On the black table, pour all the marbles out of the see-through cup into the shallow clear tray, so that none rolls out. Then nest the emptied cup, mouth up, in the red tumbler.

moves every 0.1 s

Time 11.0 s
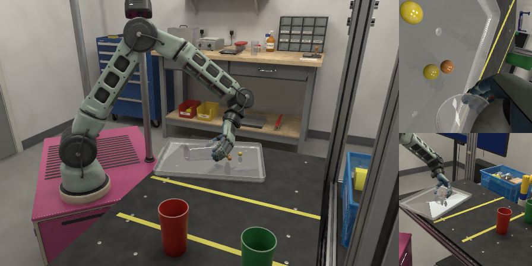C524 R511615488421559483537524410057t512505604i518574605m504575605r489574602l477571592e450522525

hold
hold
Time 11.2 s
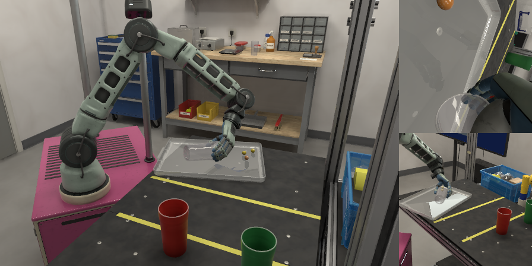C524 R511615488421559483537524410057t512505604i518574605m504575605r489574602l477571592e450522526

hold
hold
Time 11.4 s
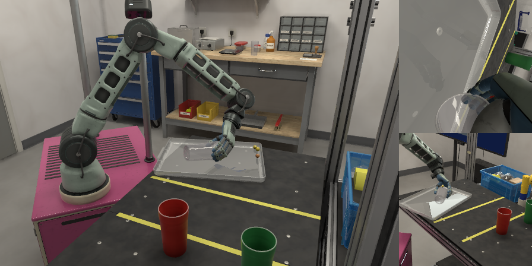C524 R511615488421559483537524410057t512505604i518574605m504575605r489574602l477571592e450522526

R499494500500502498500
R499488499499503495500
